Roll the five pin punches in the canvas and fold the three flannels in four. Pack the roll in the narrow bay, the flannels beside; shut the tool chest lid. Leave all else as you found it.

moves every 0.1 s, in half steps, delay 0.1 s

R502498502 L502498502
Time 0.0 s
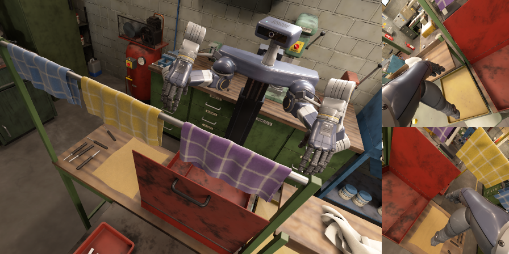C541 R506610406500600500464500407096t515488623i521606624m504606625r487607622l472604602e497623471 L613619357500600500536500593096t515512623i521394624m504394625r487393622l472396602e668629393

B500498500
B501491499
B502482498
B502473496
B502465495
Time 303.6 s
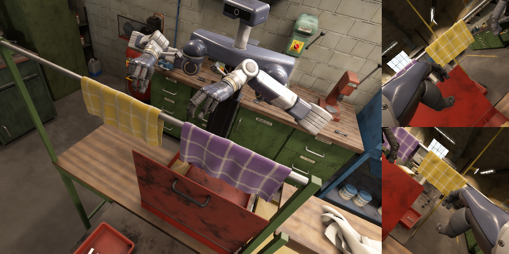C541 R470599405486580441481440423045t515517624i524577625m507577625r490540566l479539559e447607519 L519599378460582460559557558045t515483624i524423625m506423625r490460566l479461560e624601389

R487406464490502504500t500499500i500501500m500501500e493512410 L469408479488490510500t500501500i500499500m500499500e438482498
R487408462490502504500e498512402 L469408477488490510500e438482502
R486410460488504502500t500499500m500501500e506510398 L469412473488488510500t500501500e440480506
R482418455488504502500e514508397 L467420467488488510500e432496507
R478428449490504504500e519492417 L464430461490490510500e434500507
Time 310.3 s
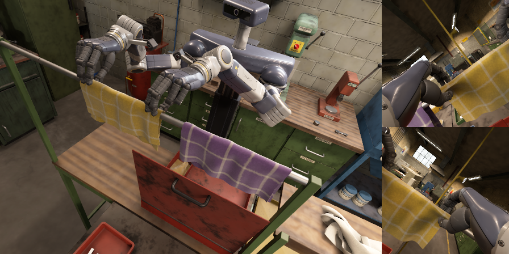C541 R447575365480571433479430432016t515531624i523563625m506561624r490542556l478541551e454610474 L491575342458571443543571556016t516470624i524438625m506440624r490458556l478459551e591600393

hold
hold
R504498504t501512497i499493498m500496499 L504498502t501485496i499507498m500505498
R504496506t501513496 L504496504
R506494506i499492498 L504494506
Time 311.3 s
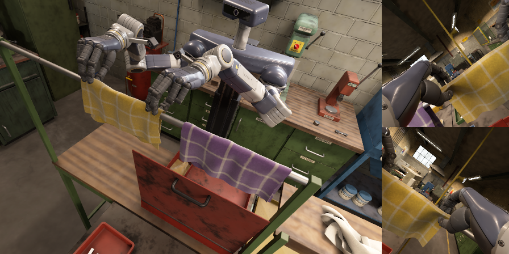C541 R448573366480571432479430432010t516534623i523559625m506559623r490542556l478542551e454610475 L492574343458571443543571556013t516468624i524439625m506441624r490457556l478458551e591599393

R502496504i500497499m500498500 L506496502t500491497
R502498500 L502500500m500502500
R504498502 L502498504t500496499
R506494508t501504499i500497499m500498499 L506494508t500495499i499503500
R508490512t501505499m500497499 L508490510i499504499m500503499
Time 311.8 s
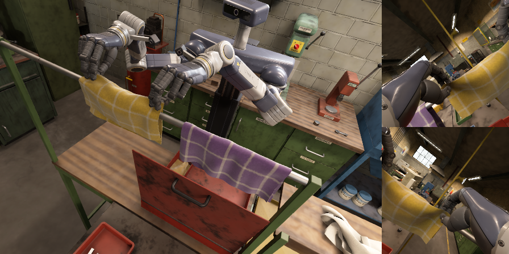C541 R448572367480571433479430432000t516542621i523556624m506557623r490542556l478542551e454609475 L492572344458571443543570556000t516458621i523443624m506444623r490457556l478458551e592598393

R508488512 L508488512t500494498
R506490510i499496500 L506490510i500505499m500504499
Rm500497499
Rt500505498
R504498500t500506498i499496498m500496499 Lt500493497i499505498m500504498
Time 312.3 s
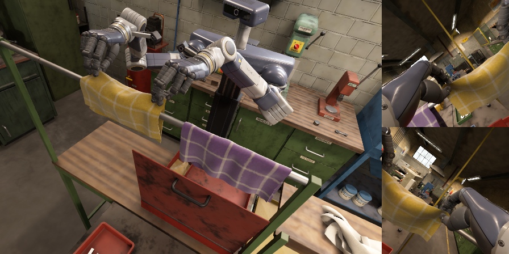C541 R449570369480571433479430432000t516542622i523555625m506556623r490542556l478542551e454608476 L493570346458571443543571556000t517458622i523444625m506445624r490457556l478458551e592597393

Rt500507498
Ri500496498
Lt500492498
Ri499495499
hold
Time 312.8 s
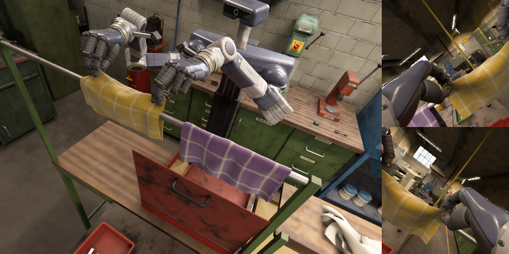C541 R449570369480571433479430432000t516542622i524555624m506556624r490542556l478542551e454608476 L493570346458571443543571556000t517458622i523444625m507445624r490457556l478458551e592597393

hold
Rt500508497i499495498m499495498 Lm499505498
hold
hold
Lt500492497i499506498
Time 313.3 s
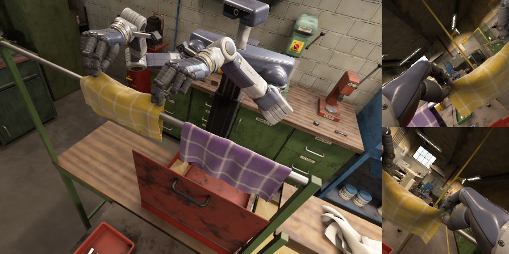C541 R449570369480571433479430432000t516542622i523555625m506555624r490542556l478542551e454608476 L493570346458571443543571556000t517457622i523444625m506446624r490457556l478458551e592597393

hold
hold
hold
hold
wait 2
R506492508t501509497i499494498e498492504 L508492508t500491497
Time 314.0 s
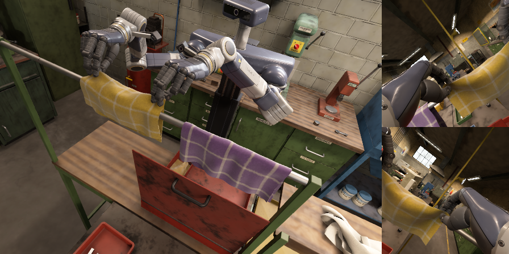C541 R449570369480571433479430432000t516542622i523555625m506555624r490542556l478542551e454608476 L493570346458571443543571556000t517458622i523444625m506446624r490457556l478458551e592597393

R511484516t501510496m500495498 L511484516t500490496i499507498m500505498
R513474526t501511496i499493498 L515476523
R517470531 L519472529t500489496
R521474533m500494498 L521472533i498508497m500506498
R521480535i499493497e500500504 L523478535
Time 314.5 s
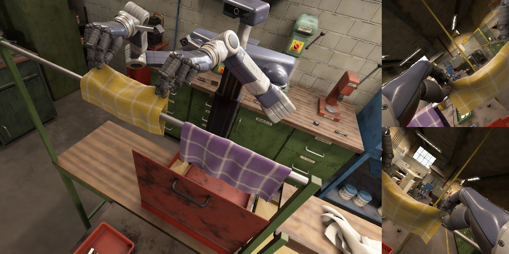C541 R452565374480571432479429432000t516542623i523554625m506555624r490542556l478542551e453605479 L496565351458571443543571556000t517458623i524444625m506446624r490457556l478458551e593594394

R524482541e500506498 L524484539t500488495
R526486545504500500500t501512495m500494497e498504502 L526488545502500498500e502502498
R528492547e498504502 L530490549504500498500
R530498549504500500500e500512498 L532498549504500498500
R528504549506500498500e496512502 L532504547504500498500
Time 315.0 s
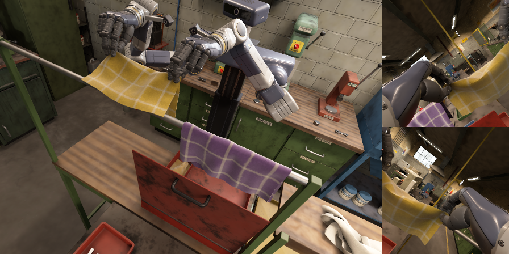C541 R458562385480572434479431431000t516541623i523554625m506555624r490542556l478542551e452607480 L503562362458572445544569557000t517458623i523444625m506446624r490457556l478458551e596594393

R530514545506500498500e492510512 L530514545504500496500
R528532541508498498500 L530534541506500494500
R527552535510498498500 L527554535508500494500
R521568523510500498500 L523568521510502494500
R518582511510498498500 L518580511510502494500
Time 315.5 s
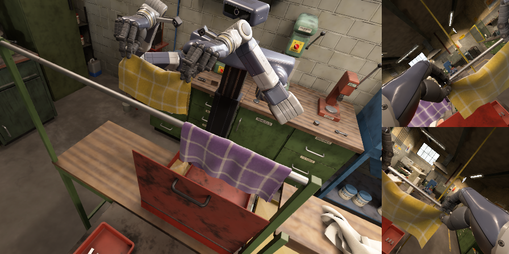C541 R465571397482576438478435427000t516541623i523554625m506555624r490542556l478542551e450613484 L510571373461576448546565560000t517458623i523444625m506446624r490457556l478458551e601598391

R516586505510498498500e493552516 L516584505508500494500e521544485
R514584505510498498500 L514586503508500494500e524544487
R514584505510498498500 L514584503508502494500e522548489
R512584504510500498500 L514584503508502494500e522548491
R510588498510500498500 L512588500508500494500e522548493
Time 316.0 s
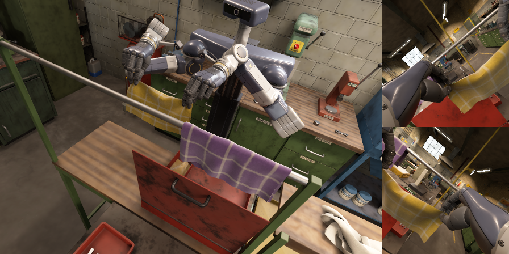C541 R469595398484582445477443421000t516541623i523554625m506555624r490542556l478542551e449628488 L514595374465582455551557564000t517458623i523444625m506446624r490457556l478458551e607611387

R508590490510500498500 L510592494508500494500
R505592484510500498500 L505594486508500494500
R503594480510498498500e514556511 L503594480508500496500
R501594480508498498500e517554513 L503594478508500496500
R501594480508500498500e518554511 L503592478508500494500
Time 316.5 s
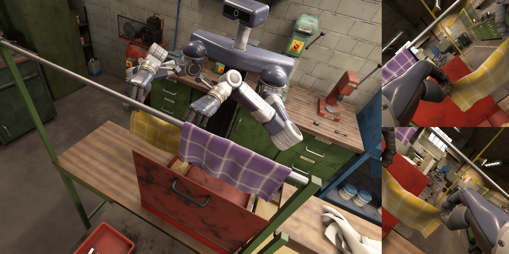C541 R470621394487587453477451416000t516541623i523554625m506555624r490542556l478542551e452644491 L515621370470587461553550568000t517458623i523444625m506446624r490457556l478458551e613626386

R501594478508502498500e518552507 L501594476508500494500
R499590474508500498500e520546505 L499592474506500496500
R495580474508500498500e518540503 L497582474506500496500
R493568476506500498500e516530501 L493568474504500496500
R491562478504500500500e514526499 L491560476504500496500
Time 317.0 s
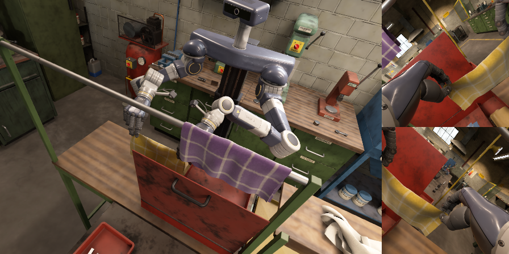C541 R468648387489591459475458413000t516541623i523554625m506555624r490542556l478542551e457655492 L514648363474591466556542571000t517458623i523444625m506446624r490457556l478458551e616638389

R491558476504500500500e512522496 L491558476504500498500
R489558474506500498500e512518494 L491558474504500498500
R489556474e512514492 L491554472504500498500
R491544478504500500500 L491544478504500498500
R493530486 L493530486
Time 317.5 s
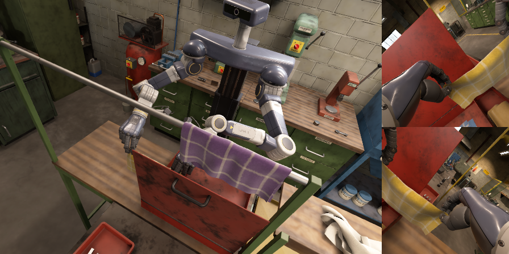C541 R465662380490592463475462411000t516541623i523554625m506555624r490542556l478542551e460660491 L511662356477593470557538573000t517458623i523444625m506446624r490457556l478458551e615644390

R498514494 L498514496
L502502502
hold
hold
hold
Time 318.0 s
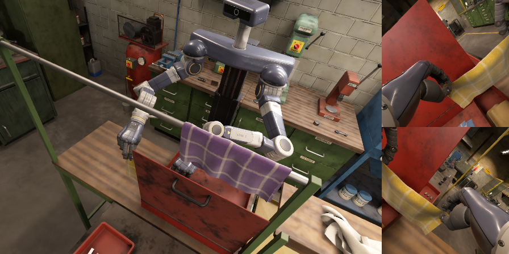C541 R465665379490593464475463411000t516541623i523554625m506555624r490542556l478542551e460661491 L510665355477593470557538573000t517458623i523444625m506446624r490457556l478458551e615645391

hold
R500500502
hold
R500498502
hold
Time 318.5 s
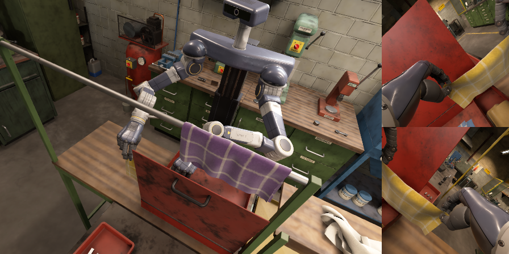C541 R464665379490593464475463411000t516541623i523554625m506555624r490542556l478542551e460661491 L510665355477593470557538573000t517458623i523444625m506446624r490457556l478458551e615645391

hold
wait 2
R504506506 L502508506
R506514512 L504516512
R509524516498500500500 L507524518498500502500
R509530520 L509530520
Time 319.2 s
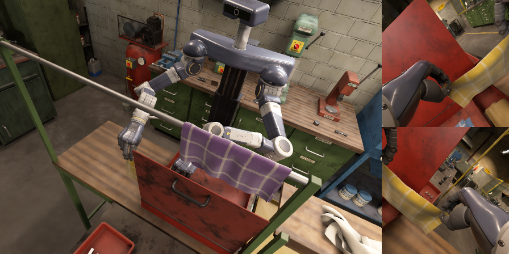C541 R465668380490593463475462411000t516541623i523554625m506555624r490542556l478542551e462664493 L511668357477592470557538573000t517458623i523444625m506446624r490457556l478458551e616648392

R511532524496500500500 L511532524498500502500e512520510
R513534524 L511532526
R515534525498500502500 L513530528498500502500
R515534527498500502500 L515528527
R515532527498500500500 L515530527498500500500
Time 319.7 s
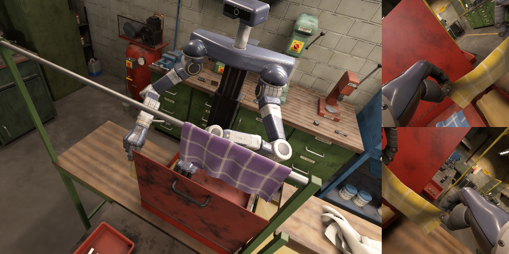C541 R468678387489591461475460412000t516541623i523554625m506555624r490542556l478542551e468673502 L514677363475591468556540572000t517458623i523444625m506446624r490457556l478458551e620655395

R515532527498500500500e527526533 L513530528496500502500
R515534529498500500500e529526535 L513530528
R515534527496500500500e533528535 L515530527498500502500
R515534527 L515528529
R517532527498500502500 L515528529498500502500
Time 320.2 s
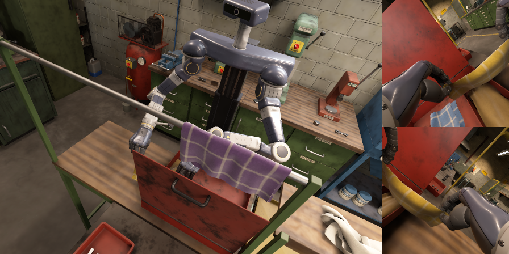C541 R472687394489590459475457413000t516541623i523554625m506555624r490542556l478542551e478681511 L517685371473590466556543571000t517458623i523444625m506446624r490457556l478458551e624662400

R517534527496500502500 L513528528496500502500
R517536527 L513526526e513520518
R517536527498500500500 L513524528498500502500e515516517
R517534525496500502500 L513524528496500502500e515520521
R517534525496500502500 L515524527496500502500e515522523
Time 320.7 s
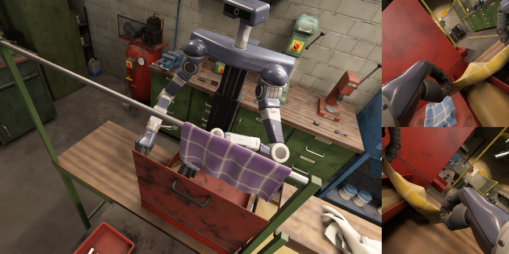C541 R477698401487588455476453415000t516541623i523554625m506555624r490542556l478542551e492687521 L521693378471588463555547569000t517458623i523444625m506446624r490457556l478458551e628669406

R517534525496500500500 L515526527496500502500e517522523
R517532525496500500500 L515526527496500502500e515520523
R517532527e506492540 L513522530498500502500e515518523
R519528529498500500500e492484542 L515518531498500502500e515516523
R519522533496500502500e492482542 L517516533496500502500e517514523
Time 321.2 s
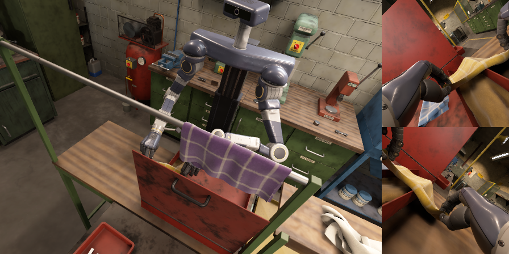C541 R481706407486587452476450417000t516541623i523554625m506555624r490542556l478542551e498687531 L524699385470587461554550568000t517458623i523444625m506446624r490457556l478458551e633674413

R521516535e486478541 L517512535e517512521
R523512535498500500500e467472539 L519508537498500502500e515510519
R523510533e457466536 L519508537498500502500e517508517
R521510533498500500500e459466530 L517506535498500502500e515506515
R519508527e467472523 L515504527e510504510
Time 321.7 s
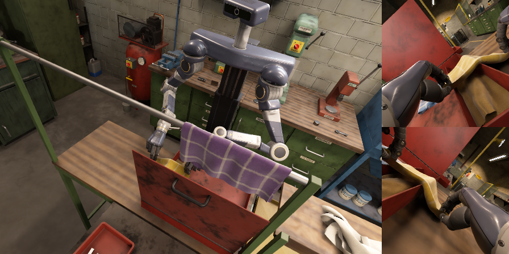C541 R487710416485585450476448418000t516541623i523554625m506555624r490542556l478542551e490679542 L529702395468585459553552567000t517458623i523444625m506446624r490457556l478458551e637677419

R515504519498500500500e477480515 L511504522e506502506
R508502512e486488507 L506502512
hold
hold
hold
R502500504 L502500504498500500500r499500500
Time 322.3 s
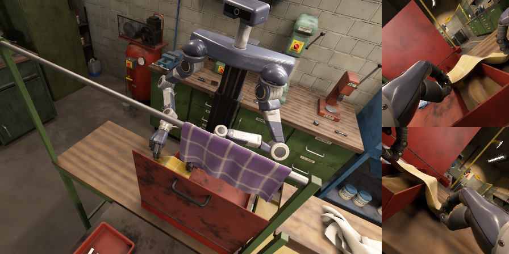C541 R488710419486585449476447418000t516541623i523554625m506555624r490542556l478542551e487676544 L530702397468585459553552567000t517458623i523444625m506446624r490457556l478458551e638677419

R502500506t500507497i499496498m499497498r500500502l500499501 L504500506t499493497i499505498m500503498r499501502l500501501
R502500506t499498500i500503500m500503500r500499503l501499503e492494502 L506500506t498503500i500498499m500496500r500501503l501502506
R502500508t499492502i500506501m500506501r500498508l501498507e490492502 L506500506t498508501i500496500m500494501r500502508l501502505
R502500508t499485502i500512501m500511501r500499505l501499504e492494504 L504500506t498515502i500490501m500488502r500501505
R502500506m500509501e494496504 L504500506m500490501l500500502
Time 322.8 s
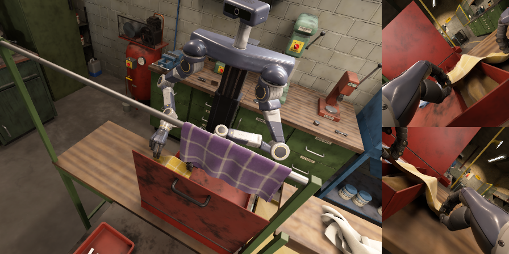C541 R489711420486585449476447418007t515537624i523559625m506559625r490541562l479540556e486675545 L531703398468585458553553566006t515463623i523441625m506442625r490459562l479461556e639677420

Rt500493500i500505500m500505500r500500502l500500502 Lt500507501m500494500r500500502l500500502
Rt500499500l500499502 Lt500502500i500499500m500499500
Rr500500502l500500502 Lr500500502l500500502
R502498502r500500502l500500502 Lr500500502
hold
Lr500501501
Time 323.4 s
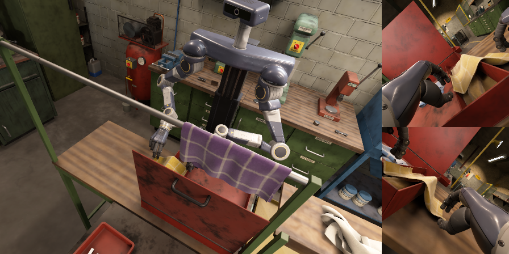C541 R489711421486585449476447418023t515528624i523566625m506566625r490541566l479539560e486675545 L532703399468585458553553566023t515472624i523434626m506434626r490459566l478461559e639677420

R504492506500498500500 L502492504502502500500
R506484510502498500500t500499500i500501500e472480501 L504482508504504498500t500501500i500499500m500499500
R507474514e454466498 L508470510506506494500
R507466516504498498500m500501500e446460496 L508464512508508494500
R503468516t500499500e450460496 L500466510508514492500
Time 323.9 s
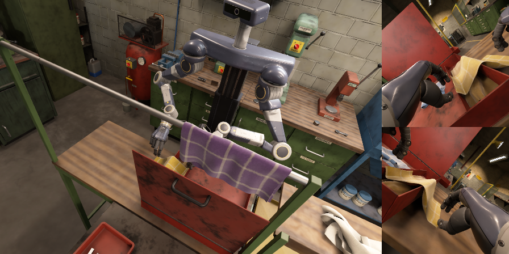C541 R490705423487586451477449417024t515527624i523567625m506566625r490541566l479539560e477668545 L533697401469588463557548566025t515473624i523434626m506433626r490460566l478461559e640675417

R499472514504498500500i500501500m500501500e456462494 L492472506508520490500
R498478508506498500500m500501500 L488478502508526490500
R498484506506496500500t500499500m500501500 L486484499506528490500
R498486504504496500500 L484486497506530492500
R496486504504498500500t500499500i500501500m500501500 L480486497506530492500
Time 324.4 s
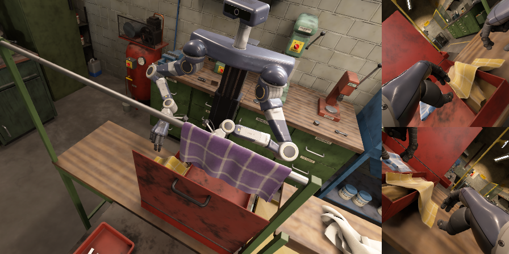C541 R489700426489588454479453414027t515526624i523568625m506568625r490541566l479539560e468660543 L529692401471593476576538553025t515473624i523433626m506433626r490460566l478461559e640664406

R494486504504498498500t500499500 L480486495506530490500
R494486504504496498500t500499500i500501500m500501500 L478486495506532490500e486416447
R492486504504496500500t500499500 L478488495508530490500e482410451
R494486504504496500500t500499500i500501500m500501500 L478488497508530490500e478410457
R494486504504498500500 L478490497506530490500e472408461
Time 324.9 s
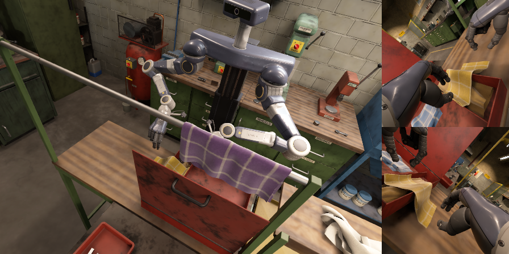C541 R487696427492590458482457411029t515525624i523569626m506569625r490541566l479539560e462652542 L522689400476597491593526527025t515473624i523433626m506433626r490460566l478461559e635642393

R494484504504498500500t500499500i500501500m500501500 L480492497506530492500
R494484502504496498500t500499500 L478494497506530492500
R494482500506496498500t500498500i500501500m500501500 L476496497504532490500
R492482500506496500500 L474500497502532490500
R492482500504496500500i500501500m500501500 L472502495500530492500
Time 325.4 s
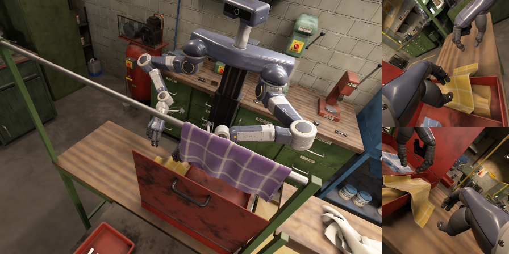C541 R485692427493592462484461409032t515523624i523570626m506570625r490541566l479539560e456641539 L516688399483599499599517502025t515473624i523433626m506433626r490460566l478461559e622616387

R494480500504496500500 L472504497498530492500
R494480500506498500500t500499500i500501500m500501500 L472506501498530492500
R494482498506498500500 L472508501500532492500e464548499
R494480496504496500500i500501500m500501500 L474508499500532492500
R494482498504496500500 L472508499500532492500
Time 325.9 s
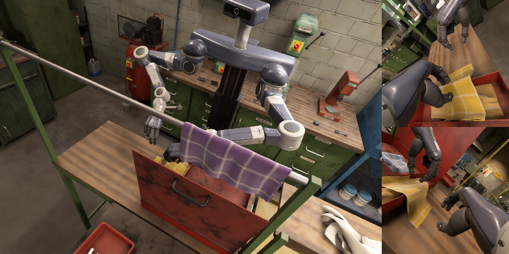C541 R483687426495594467487466407035t514522624i524572626m506572625r490541566l479539560e451629535 L507690398492600502595508471025t515473624i523433626m506433626r490460566l478461559e612623386

R494482500506496500500t501499500i500501500m500501500 L474508499498530490500
R496484500 L480506499498526492500
R498488498502498500500 L486504501500518496500
R500492500 L494502502500510498500
hold
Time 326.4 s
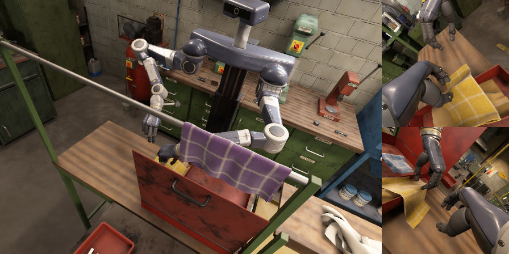C541 R481684426496595469489469406036t515521624i524572626m506572625r490541566l479539560e450620532 L502692398497600502589503454025t515473624i523433626m506433626r490460566l478461559e601629388

R502498502500500500500
hold
hold
L502506500
L502516500
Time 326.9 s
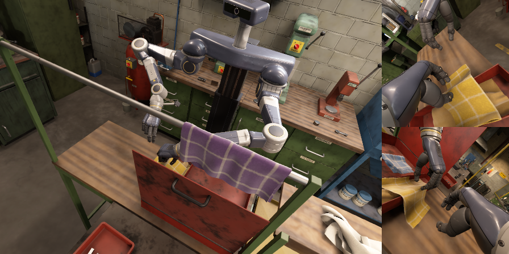C541 R481684426497595469489469406036t515521624i524572626m506572625r490541566l479539560e450620532 L502693398497600502589503454025t515473624i523433626m506433626r490460566l478461559e601629388

L502528500
L502534500t500499500i500501500m500501500e496514502
L504530500e496512502
L504522500
L502520500
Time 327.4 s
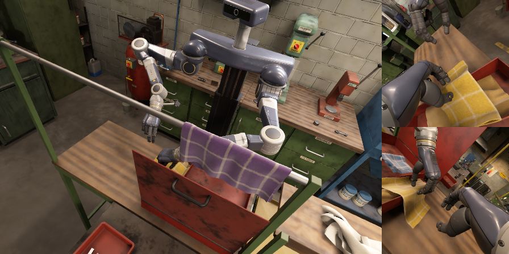C541 R481684426497595469489469406036t515521624i524572626m506572625r490541566l479539560e450619532 L502701397498600502589503454023t515472624i523434626m506434626r490460566l478461559e601633389

L502520502
L502514502
L502510502
hold
hold
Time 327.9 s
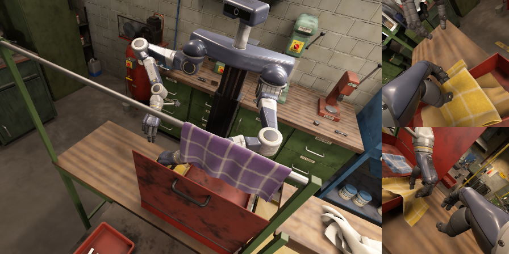C541 R481684426497595469489469406036t515521624i524572626m506572625r490541566l479539560e450619532 L502704398497600502589503454023t515472624i523434626m506434626r490460566l478461559e600636389

hold
hold
Lt500495500i500506500m500506500
hold
Lt500495500i500507500m500506500
Lt500495500i500507500m500506500
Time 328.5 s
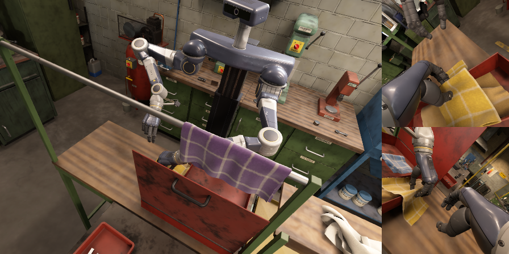C541 R481684426497595469489469406036t515521624i524572626m506572625r490541566l479539560e450619532 L502704398497600502589503454014t515468624i523439626m506439626r490460566l478461559e600636389

Li500507500m500506500
Lt500495500i500508499m500506499
L504500500t500495500i500509498m500507499
Lt500494500i499505499m500508499
Lt500497499m500508498
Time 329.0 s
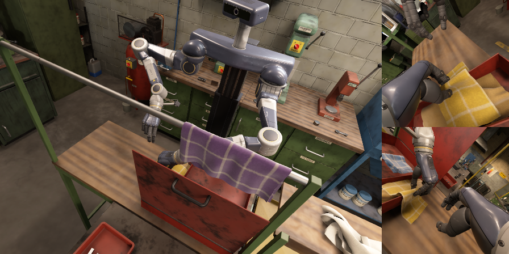C541 R481684426497595469488469406036t515521624i524572626m506572625r490541566l479539560e450619532 L501704398497600502589503454006t515466626i525445627m507444627r490460566l478461559e600636389

Lt500491498i498508498m499506497
Lt501486496i498511497m498509496r500499498l501500499
Lt501482495i497513496m498511495r500500497l501500497
Lr500500497
Lr500500497l501500497
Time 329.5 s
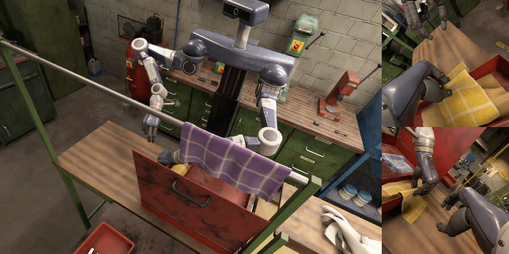C541 R481684426497595469489469406036t515521624i524572626m506572625r490541566l479539560e450620532 L501704398497600502589504454005t515465626i525446627m506445628r490460564l479461557e600636389

L508498498r500500497
L508494498r500500497l500500498
L508490498t502482494r500500497l500500498
L508488498l500500498
L508488498r500499497l500499498
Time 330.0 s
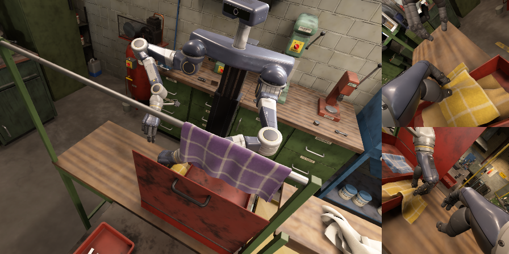C541 R481684426497595469489469406036t515521624i524572626m506572625r490541566l479539560e450620532 L501703398497600502589503454004t515464626i525446627m506445627r490460559l479461554e600635389

L508486498
L508486498l500499499
L508486498r500499499l500499499
L508486496
L508486496r500499499l500499499
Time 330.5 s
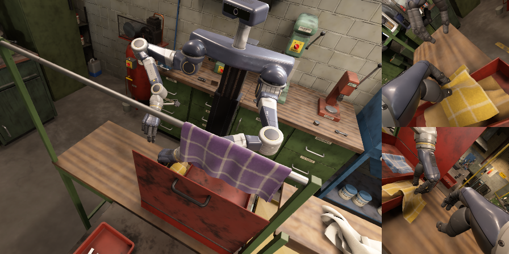C541 R481684426497595469489469406036t515521624i524572626m506572625r490541566l479539560e450619532 L501700398497600502589503454003t515464625i525447627m506446627r490459557l478459551e601633389

L508490496r499499499
R504500500 L506492498
L506494498r500499499
hold
hold
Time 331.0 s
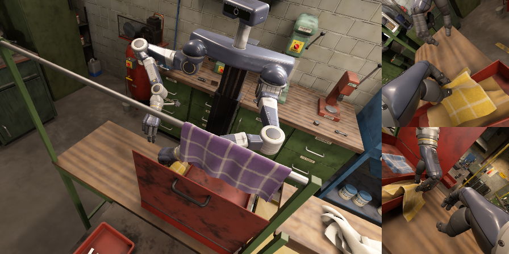C541 R481684426497595469489469406036t515521624i524572626m506572625r490541566l479539560e450620532 L502698398497600502589503454001t515464625i524449626m506447627r490457556l478458551e601633389

hold
hold
hold
hold
L506492500t502480493i497509496m499509495
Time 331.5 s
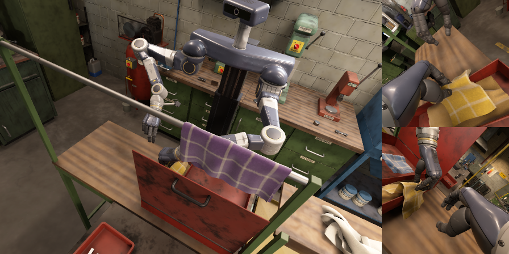C541 R481684426497595469489469406036t515521624i524572626m506572625r490541566l479539560e450620532 L502698398498600502589503454001t515464625i524450626m506448627r490457556l478458551e601632389

L512484496t503475491i496512496m499511494e508486496
L518476493t503474490m499512493
L520468493i497512495
L520464493
L520462493
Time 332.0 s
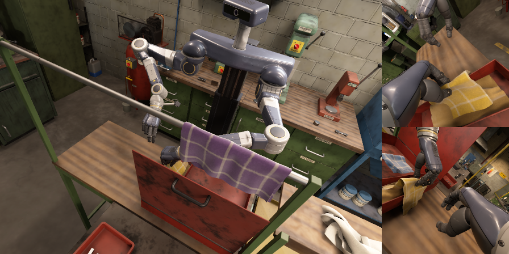C541 R481684426497595469489469406036t515521624i524572626m506572625r490541566l479539560e450620532 L505692396497600502589503454000t514463625i525449626m505448626r490457556l478458551e605628387

L520456493i495512495
L518450493e518470497
L514448495e512468498
L512446496e510470498
L512446498i496513495e508474498
